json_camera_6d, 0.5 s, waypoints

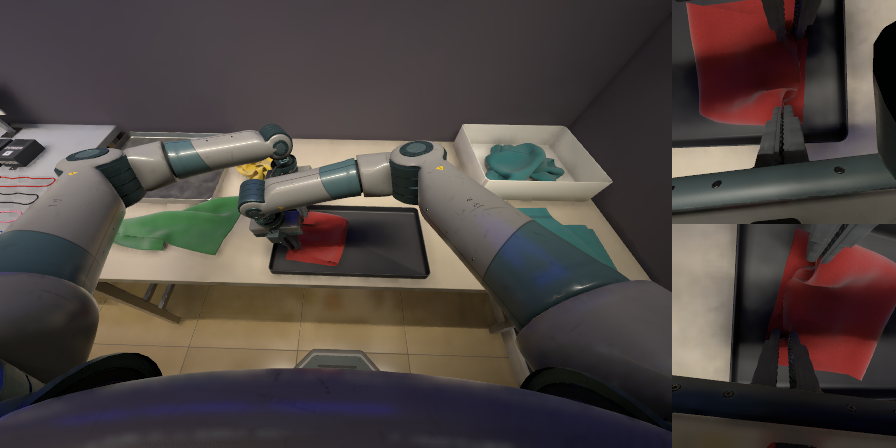R -129 68 749, 18 47 86, 98 -6 -17, 12. L -107 -37 789, 17 64 75, -98 7 16, 2. Base. Camera 679, 0 -56 -83
{"right": {"position": [-0.129, 0.068, 0.749], "rotation": [0.024, -0.880, 0.475, 0.984, -0.064, -0.167], "gripper": 0.012}, "left": {"position": [-0.107, -0.037, 0.789], "rotation": [-0.044, 0.764, -0.644, -0.985, 0.075, 0.156], "gripper": 0.002}, "base": [0.000, 0.000, 0.000]}

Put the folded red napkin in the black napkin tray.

{"right": {"position": [-0.129, 0.068, 0.749], "rotation": [0.023, -0.880, 0.474, 0.984, -0.063, -0.165], "gripper": 0.007}, "left": {"position": [-0.109, -0.039, 0.796], "rotation": [-0.045, 0.764, -0.644, -0.985, 0.074, 0.156], "gripper": 0.003}, "base": [0.000, 0.000, 0.000]}
